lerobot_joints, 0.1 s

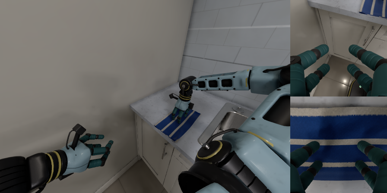R joints 27 126 -45 117 -65 66 -93, 307 -498 26, 0 0 -100, 5 -100 0, 58, tips 19 -37 131, 19 37 132, -19 37 131, -19 -36 131. L joints 100 41 -93 134 -109 41 -55, 369 -74 111, 27 -74 -62, -94 -34 0, 30, tips 19 23 131, 19 -23 131, -19 -23 131, -19 23 131. Torso joints 645. Camera 120 -59 452, 64 -55 -55, -65 -76 0
{"right_j1.pos": 26.8, "right_j2.pos": 126.4, "right_j3.pos": -44.6, "right_j4.pos": 117.0, "right_j5.pos": -65.0, "right_j6.pos": 66.0, "right_j7.pos": -93.4, "right_grip.pos": 52, "right_thumb_x.pos": 18.6, "right_thumb_y.pos": -36.9, "right_thumb_z.pos": 131.0, "right_index_x.pos": 18.6, "right_index_y.pos": 37.0, "right_index_z.pos": 131.5, "right_middle_x.pos": -18.6, "right_middle_y.pos": 36.6, "right_middle_z.pos": 131.1, "right_ring_x.pos": -18.6, "right_ring_y.pos": -36.2, "right_ring_z.pos": 131.5, "left_j1.pos": 99.9, "left_j2.pos": 41.1, "left_j3.pos": -92.8, "left_j4.pos": 133.7, "left_j5.pos": -108.9, "left_j6.pos": 41.1, "left_j7.pos": -55.1, "left_grip.pos": 27, "left_thumb_x.pos": 18.6, "left_thumb_y.pos": 23.1, "left_thumb_z.pos": 130.9, "left_index_x.pos": 18.6, "left_index_y.pos": -23.0, "left_index_z.pos": 130.9, "left_middle_x.pos": -18.6, "left_middle_y.pos": -22.9, "left_middle_z.pos": 131.1, "left_ring_x.pos": -18.6, "left_ring_y.pos": 22.9, "left_ring_z.pos": 131.1, "t1.pos": 645.0}

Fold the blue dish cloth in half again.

{"right_j1.pos": 26.0, "right_j2.pos": 125.5, "right_j3.pos": -45.3, "right_j4.pos": 117.1, "right_j5.pos": -66.1, "right_j6.pos": 64.8, "right_j7.pos": -93.2, "right_grip.pos": 52, "right_thumb_x.pos": 18.6, "right_thumb_y.pos": -37.1, "right_thumb_z.pos": 131.0, "right_index_x.pos": 18.6, "right_index_y.pos": 37.4, "right_index_z.pos": 131.5, "right_middle_x.pos": -18.6, "right_middle_y.pos": 36.9, "right_middle_z.pos": 131.1, "right_ring_x.pos": -18.6, "right_ring_y.pos": -36.6, "right_ring_z.pos": 131.5, "left_j1.pos": 99.9, "left_j2.pos": 41.2, "left_j3.pos": -92.8, "left_j4.pos": 133.8, "left_j5.pos": -108.9, "left_j6.pos": 41.1, "left_j7.pos": -55.1, "left_grip.pos": 27, "left_thumb_x.pos": 18.6, "left_thumb_y.pos": 23.2, "left_thumb_z.pos": 130.9, "left_index_x.pos": 18.6, "left_index_y.pos": -23.1, "left_index_z.pos": 130.9, "left_middle_x.pos": -18.6, "left_middle_y.pos": -23.4, "left_middle_z.pos": 131.1, "left_ring_x.pos": -18.6, "left_ring_y.pos": 22.9, "left_ring_z.pos": 131.1, "t1.pos": 645.1}
